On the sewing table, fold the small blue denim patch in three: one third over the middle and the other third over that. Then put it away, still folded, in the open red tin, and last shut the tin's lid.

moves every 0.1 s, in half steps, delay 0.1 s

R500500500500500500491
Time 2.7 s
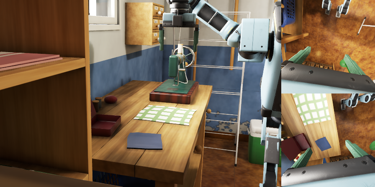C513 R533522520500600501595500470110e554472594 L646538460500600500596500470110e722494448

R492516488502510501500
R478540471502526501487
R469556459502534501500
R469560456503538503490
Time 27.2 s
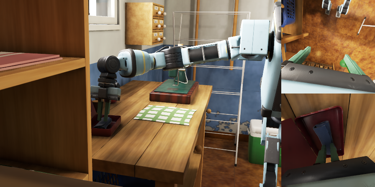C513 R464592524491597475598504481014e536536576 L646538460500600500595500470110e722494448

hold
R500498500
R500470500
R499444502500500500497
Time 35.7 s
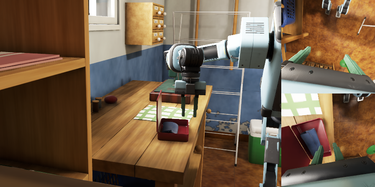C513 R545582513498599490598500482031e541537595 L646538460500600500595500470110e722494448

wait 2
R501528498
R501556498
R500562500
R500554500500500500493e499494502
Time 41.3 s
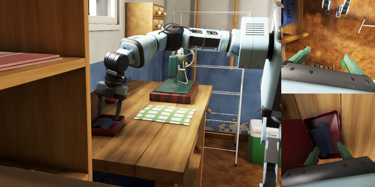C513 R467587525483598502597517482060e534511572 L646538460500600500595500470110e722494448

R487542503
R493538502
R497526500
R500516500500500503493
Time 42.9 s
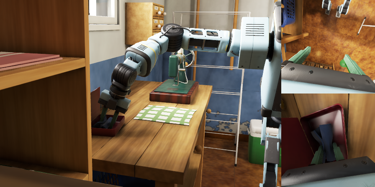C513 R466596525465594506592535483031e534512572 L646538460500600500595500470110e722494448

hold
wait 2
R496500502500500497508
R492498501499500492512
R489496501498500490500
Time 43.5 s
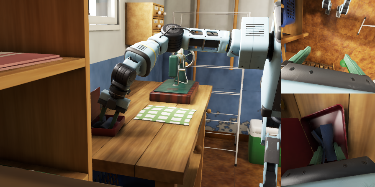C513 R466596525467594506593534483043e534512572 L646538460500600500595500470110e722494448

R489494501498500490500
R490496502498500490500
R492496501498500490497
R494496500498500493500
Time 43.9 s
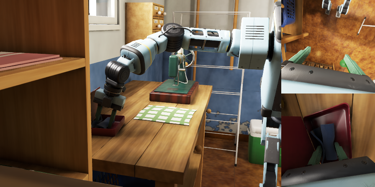C513 R464595525474596505595526482043e533512567 L646538460500600500595500470110e722494448

R496496499500500494493
R494498500501500498500
R493498502500500503496
R496498502500500506500
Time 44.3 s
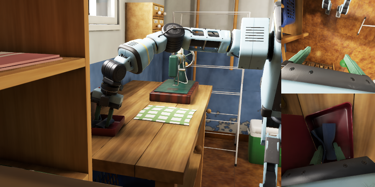C513 R462594525477597505595524482032e533512565 L646538460500600500595500470110e722494448

R496500502500500506500
hold
hold
hold
hold
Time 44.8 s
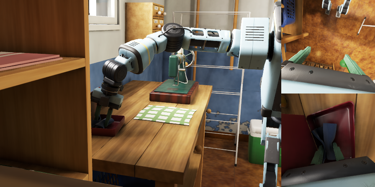C513 R462594526474596504595526482032e533512566 L646538460500600500595500470110e722494448

hold
R501498498501500498504
R504498498500500497508
R506498500500500494500
R506498500498500493503
R506496500500500494500
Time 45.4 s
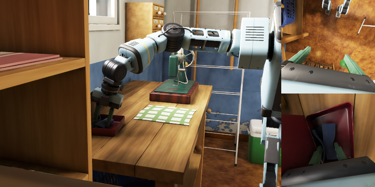C513 R462594525475597504595525482040e533512565 L646538460500600500596500470110e722494448

R506496500498500496500
R504496498
hold
hold
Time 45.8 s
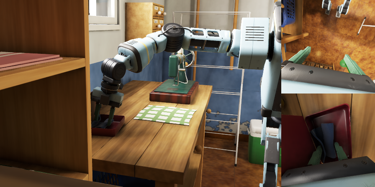C513 R463593525479598503596521482043e533512566 L646538460500600500596500470110e722494448

hold
hold
R497498500501500498490
R494496500500500497490
R492494501502500501490
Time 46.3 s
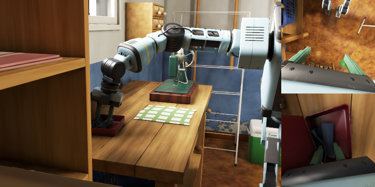C513 R463593525480598504596521482035e533512565 L646538460500600500595500470110e722494448

R492496501502500507479
R490496502503500513500
R492498504503500515494
R493498502501500514500
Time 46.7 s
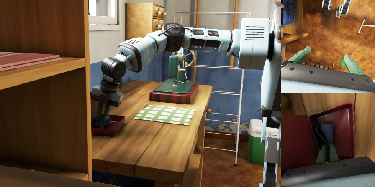C513 R461592526474596505595527482006e533511565 L646538460500600500595500470110e722494448

R494500500501500511500
R498500499
R503500500502500504500
R504500501500500503490
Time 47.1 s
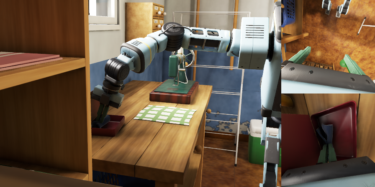C513 R460592526468594506593533482005e533511568 L646538460500600500595500470110e722494448

R503498500
hold
hold
hold
R500500500
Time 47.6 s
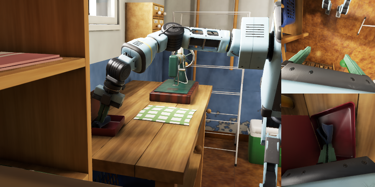C513 R461591526467594506592534482004e533511569 L646538460500600500595500470110e722494448

R500498500
R503494500
R503490500502500501500
R504490498502500504500
R507492498
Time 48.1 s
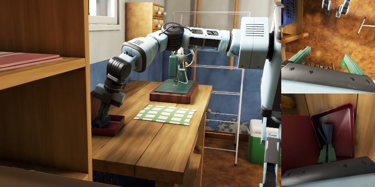C513 R461590526466594506592534483004e534511570 L646538460500600500595500470110e722494448

R508494499502500504500
R508496499
hold
hold
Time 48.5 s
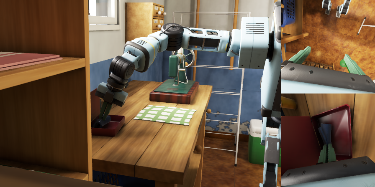C513 R463589525464593507591537483004e534511573 L646538460500600500595500470110e722494448

hold
R500500500499500502500
hold
R503500500500500503500
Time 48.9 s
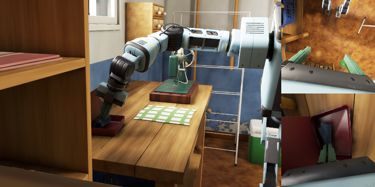C513 R463589525463593507591537483004e534512574 L646538460500600500595500470110e722494448

R508498499502500507500
R513500500502500510500
R514500499502500510500
R513504497501502508500
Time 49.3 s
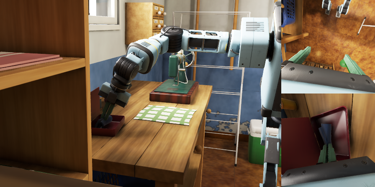C513 R465589525458591508589542483004e534514577 L646538460500600500595500470110e722494448

R513506497502502507500
R510506498502500507500
hold
hold
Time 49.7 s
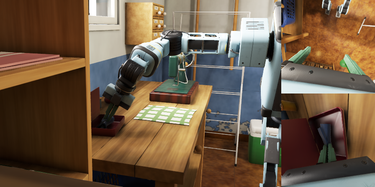C513 R467590525454588509587547483004e535518580 L646538460500600500595500470110e722494448

hold
hold
hold
hold
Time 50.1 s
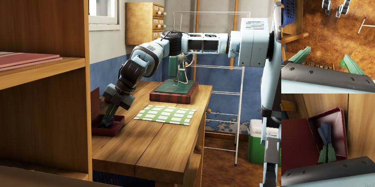C513 R467590525454588509587547483004e535518580 L646538460500600500595500470110e722494448

hold
R504506498500500503500
R507512498500500506500
R506514500
R503514500500500503500
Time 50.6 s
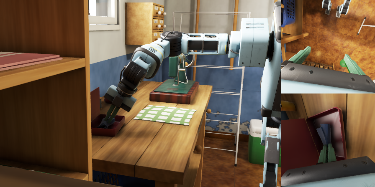C513 R468591524452587509586549484004e535519581 L646538460500600500595500470110e722494448

R501512498
R501510498
R500508500
R502508501
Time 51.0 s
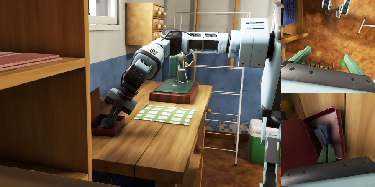C513 R469594524451587509585550484004e534517579 L646538460500600500595500470110e722494448

hold
R500504500
hold
hold
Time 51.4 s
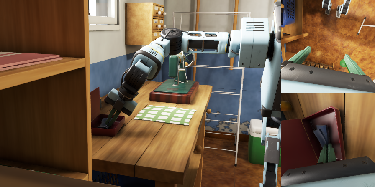C513 R469594524450586509585550484003e534516579 L646538460500600500595500470110e722494448

R502502501500500500510
R504500501500500500512
hold
R504498498
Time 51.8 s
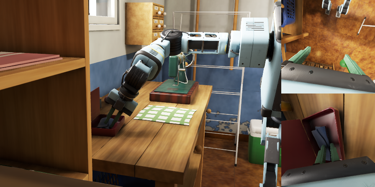C513 R469594524451586509585550484015e534517579 L646538460500600500595500470110e722494448

R504498498
R503498500500500500503
R503498500
R506496500500500497503
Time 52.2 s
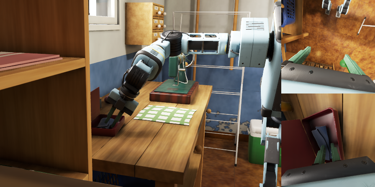C513 R470594524451586509585550484018e535518580 L646538460500600500595500470110e722494448

R508484499497500487500
R511472499496500476500
R508468499494500469500
R503466500494500466500
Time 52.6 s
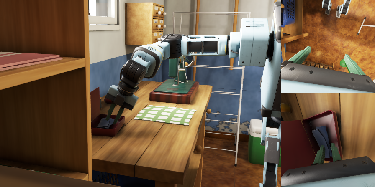C513 R472590524462592507590539483021e535522582 L646538460500600500595500470110e722494448

R497468503494500464500
R493470499494500466503
R495482496495500481500
R498494496498500493500
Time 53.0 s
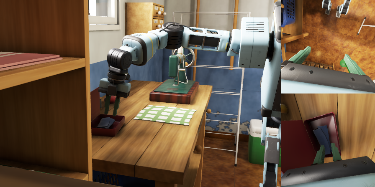C513 R471583524485599503597515482025e534510574 L646538460500600500595500470110e722494448

hold
R500500500
hold
hold
R498474509493498502491e502532541
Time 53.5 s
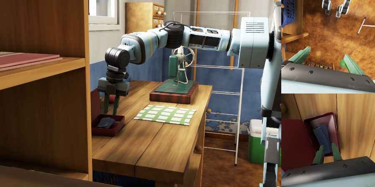C513 R471583524486599503597514481024e534509572 L646538460500600500595500470110e722494448

R497448516488496505500e506572570
R496438517485498508500
R489436519482498509494
R477430525478496510500
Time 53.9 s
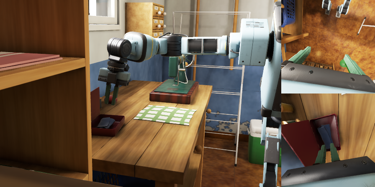C513 R471575526483598495597515482015e535521583 L646538460500600500596500470110e722494448

R463432532478496510497
R447438532481498510500
R438456527485498508495
R441480518491498505500
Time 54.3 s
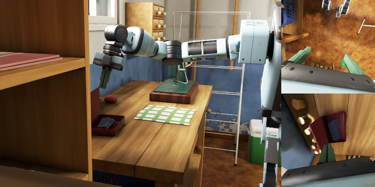C513 R463561532477595479596519482002e537530586 L646538460500600500595500470110e722494448

R443496515496498502500
R447502513497500500500
R457510511
R466522506
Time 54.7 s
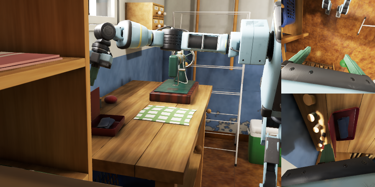C513 R450559536476593473596520482000e535515581 L646538460500600500595500470110e722494448

R475540502500500503500
R484560500
R494562500
R499534502
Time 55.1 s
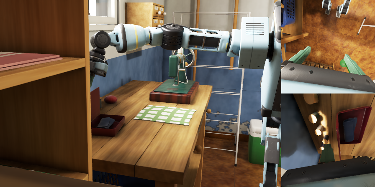C513 R446568537475593474596521482000e534511573 L646538460500600500596500470110e722494448

hold
hold
hold
R513500500
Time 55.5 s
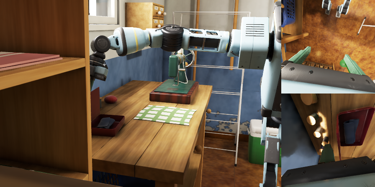C513 R446571537475593473596521482000e534512572 L646538460500600500595500470110e722494448

R525500498
R532498493498500499500
R533498491e508564543
R533498491500500500500e515570536
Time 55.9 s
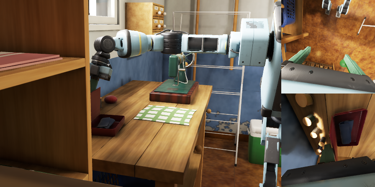C513 R451571535475593473596520482000e535518581 L646538460500600500596500470110e722494448

R535500495
R536502494
R538506495
R532508496
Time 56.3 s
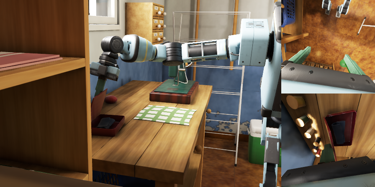C513 R459571534475593473596520482000e537531588 L646538460500600500595500470110e722494448

R517504496500500500500
R504502498
hold
hold
R518512497
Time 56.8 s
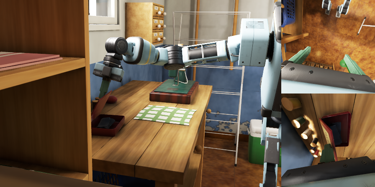C513 R462572533475593473596521482000e539536590 L646538460500600500595500470110e722494448

R539526494
R545538493
R538542492
R529548493
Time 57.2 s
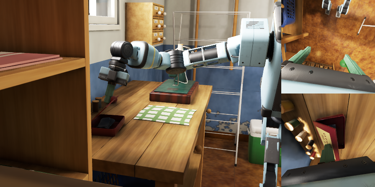C513 R468577532475593473596521482000e542542593 L646538460500600500595500470110e722494448

R522548495
R513542497
R506536500
R503528500
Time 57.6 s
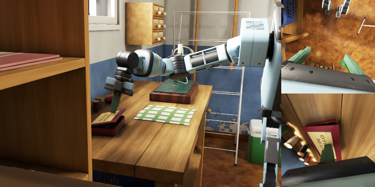C513 R473585531475593473596521482000e545548595 L646538460500600500596500470110e722494448

R503522500
R501514498
R500510500
hold
